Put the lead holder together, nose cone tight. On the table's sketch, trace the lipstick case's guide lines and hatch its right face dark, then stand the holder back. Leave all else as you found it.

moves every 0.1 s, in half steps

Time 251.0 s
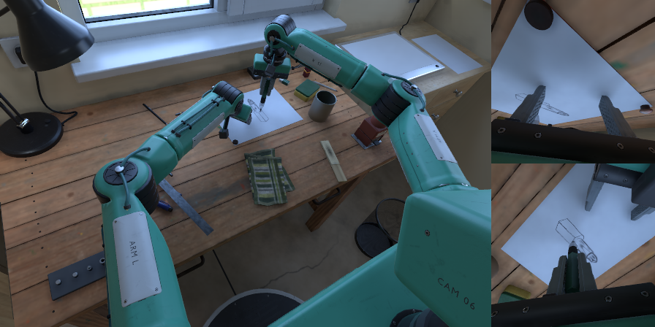C553 R539653438500600500400500502014e617607387 L519672426522582553408500538079e463620316

R498502502
hold
R498502502
hold
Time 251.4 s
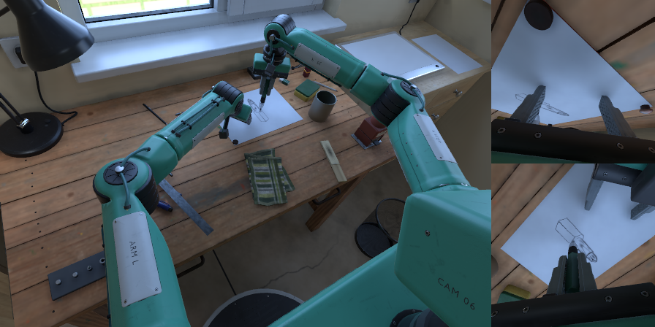C553 R539653439500600500400500502014e616607387 L519672426522582553408500538079e463620316

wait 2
R500500500
R502500500
hold
R500500500
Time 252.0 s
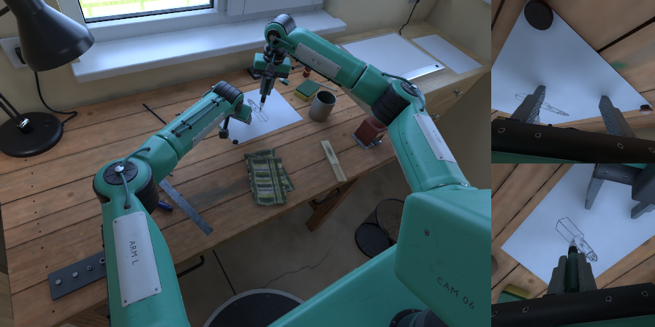C553 R540653439500600500400500502014e616607387 L519672426522582553408500538079e463620316

R500500500
R500500500
R502500500
hold
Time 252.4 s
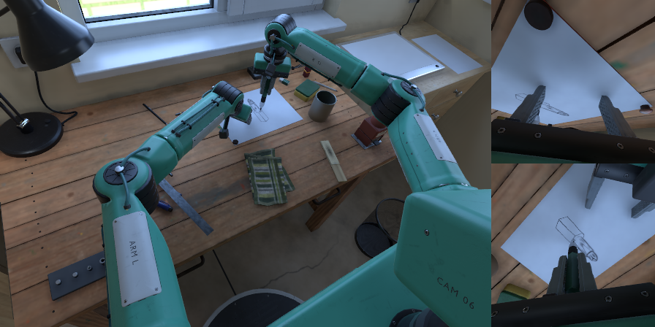C553 R540653439500600500400500502014e616607387 L519672426522582553408500538079e463620316

R500500500
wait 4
R498500500
hold
R498500502
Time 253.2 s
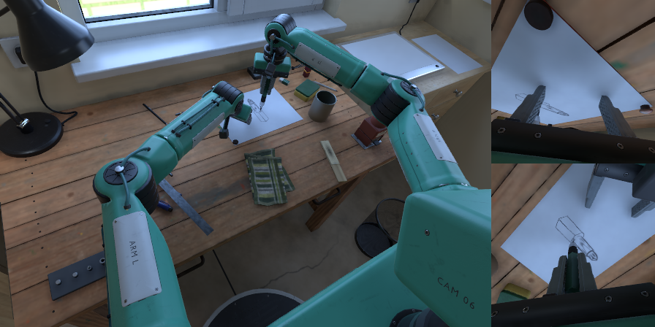C553 R540653439500600500400500502014e616607387 L519672426522582553408500538079e463620316

hold
R498502502
hold
R500500500
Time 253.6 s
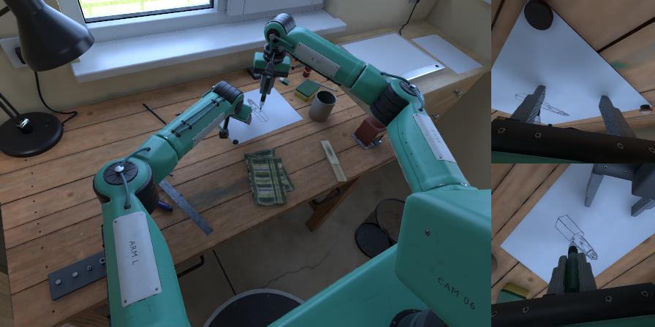C553 R540653440501600500400501502014e615607387 L519672426522582553408500538079e463620316

R500500500
hold
R500500500
R500500502
hold
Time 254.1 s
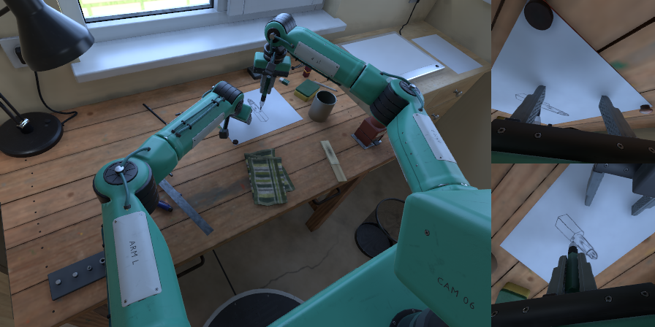C553 R540653440500600500400500502014e615607387 L519672426522582553408500538079e463620316

hold
R500500500
R500500502
hold
R498500502
